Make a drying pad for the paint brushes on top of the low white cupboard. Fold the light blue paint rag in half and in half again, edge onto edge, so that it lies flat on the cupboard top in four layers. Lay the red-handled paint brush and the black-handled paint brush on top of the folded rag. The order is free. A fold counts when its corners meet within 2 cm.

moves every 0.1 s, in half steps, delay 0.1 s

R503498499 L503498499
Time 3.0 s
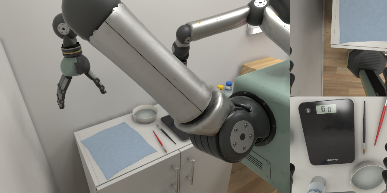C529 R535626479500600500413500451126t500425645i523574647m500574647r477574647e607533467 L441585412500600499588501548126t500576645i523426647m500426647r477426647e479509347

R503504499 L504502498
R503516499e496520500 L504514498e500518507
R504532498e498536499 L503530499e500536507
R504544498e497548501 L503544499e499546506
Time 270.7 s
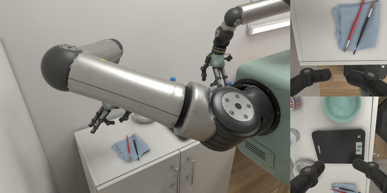C529 R571613487481598506546514412039t500471645i523603629m500528646r477602629e657521471 L465627428500600500592500539018t500519629i523398629m500483631r477397629e457538357

hold
hold
hold
hold
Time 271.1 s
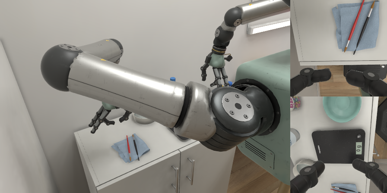C529 R571613487481598506546514412039t500471645i523603629m500528646r477602629e657521471 L465627428500600500592500539018t500519629i523398629m500483631r477397629e457538357

done
